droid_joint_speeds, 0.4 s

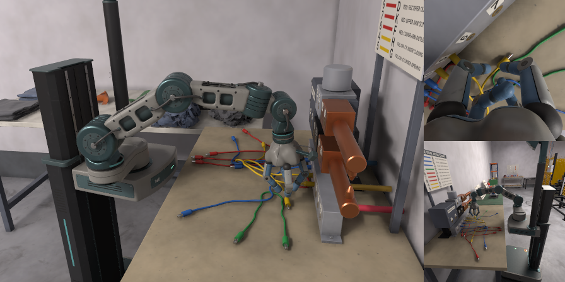R joints 79 -95 52 54 -10 68 -174, 602 19 49, 9 9 -99, -94 -33 -11, 25, tips 0 -22 158, 28 0 157, 0 22 157, 23 0 98. Torso joints 554. Base. Camera 758 -962 601, -35 86 -38, 93 36 -2

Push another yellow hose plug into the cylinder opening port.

[0.30, -0.27, 0.36, -0.64, -0.16, 0.27, 0.10, 0.84, 0.000, 0.000, 0.000, 0.000, 0.000, 0.000, 0.000, 0.000, 0.000, 0.000, 0.000, 0.000, 0.002, 0.000, 0.000, 0.000]
